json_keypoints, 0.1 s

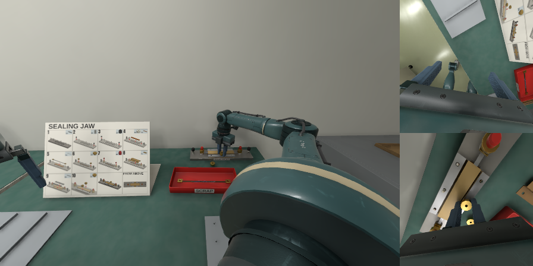R 364 -611 874, -1 0 -100, -100 8 1, 23. L 478 43 1088, 0 0 -100, 0 -100 0, 110. Base. Head -51 28. Camera 86 -71 1310, 55 -69 -47, -78 -63 0
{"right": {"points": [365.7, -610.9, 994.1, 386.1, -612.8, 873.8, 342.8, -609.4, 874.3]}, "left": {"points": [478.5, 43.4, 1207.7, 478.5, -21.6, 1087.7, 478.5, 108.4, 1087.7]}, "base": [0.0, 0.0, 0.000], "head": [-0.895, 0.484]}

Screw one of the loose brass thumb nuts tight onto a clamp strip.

{"right": {"points": [365.1, -610.4, 994.3, 387.7, -623.9, 874.2, 341.0, -598.1, 874.4]}, "left": {"points": [478.7, 43.4, 1207.6, 478.7, -21.6, 1087.6, 478.6, 108.4, 1087.6]}, "base": [0.2, 0.2, 0.000]}
